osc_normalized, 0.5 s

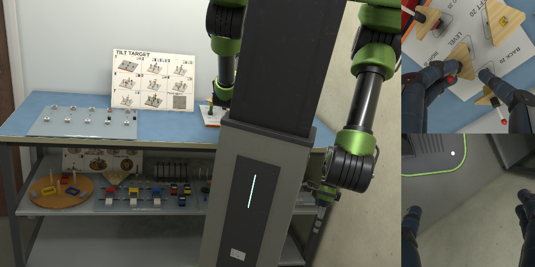R 129 -221 758, 20 0 -98, 98 0 20, 126, tips 0 -75 146, 12 74 147, -12 74 147. L 609 314 1000, -3 -6 -100, 36 93 -7, 27, tips 0 23 146, 12 -21 147, -12 -22 147. Base. Camera -1010 -96 1509, 86 28 -42, 36 -93 12

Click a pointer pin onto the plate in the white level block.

[0.000, 0.000, 0.000, 0.000, 0.000, 0.000, -1.00, 0.000, 0.000, 0.000, 0.000, 0.000, 0.000, 0.000, 0.000, 0.000, 0.001, 0.010, -0.009, 0.000, 0.000, 0.000, 0.57, 0.000, 0.000, 0.000, 0.000, 0.000, 0.000, 0.000, 0.000, 0.000, 0.000, 0.000, 0.000]
